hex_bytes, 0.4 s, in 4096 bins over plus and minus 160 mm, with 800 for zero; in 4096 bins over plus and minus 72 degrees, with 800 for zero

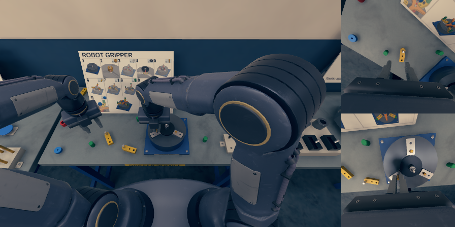R -57 543 310, 0 100 0, 100 0 0, 6. L -307 525 306, 0 100 0, 86 -1 51, 38. Base. Head 0 54. Camera 647, 0 81 58, 100 0 0

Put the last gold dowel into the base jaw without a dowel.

7FE81081F800800800FEF800800800800800800A8B800800800800800
